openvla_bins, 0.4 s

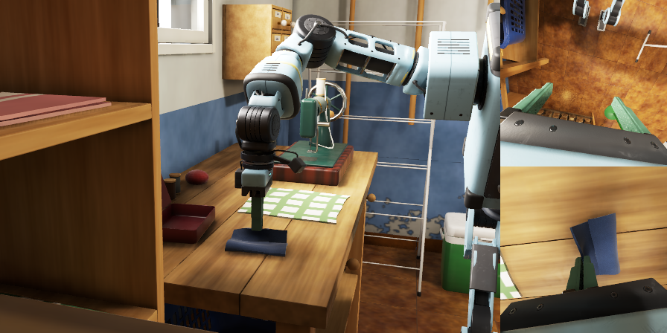R 14 119 1093, -1 98 21, -17 21 -96, 3. L 586 -44 863, -1 97 23, 96 8 -28, 110. Camera 405, 1 -97 -23

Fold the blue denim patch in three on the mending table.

128 121 111 156 129 123 0 128 128 128 128 128 128 255
